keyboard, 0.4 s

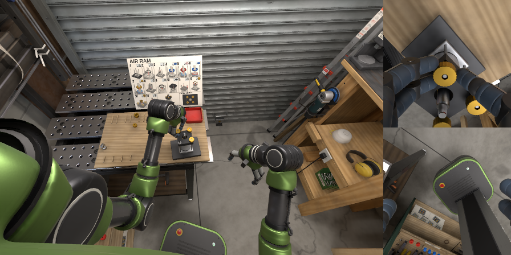R 204 672 253, 0 100 0, 69 0 -73, 109, tips 0 -64 146, 12 62 147, -12 63 147. L -64 703 454, 0 100 0, 60 0 80, 17, tips 0 17 145, 12 -17 147, -12 -17 147. Base. Camera 859, 0 83 56, 100 0 0

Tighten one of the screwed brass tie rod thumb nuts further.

L> r1 e14 x17 thumb 0 -9 -4 index 0 8 -3 middle 0 7 -3
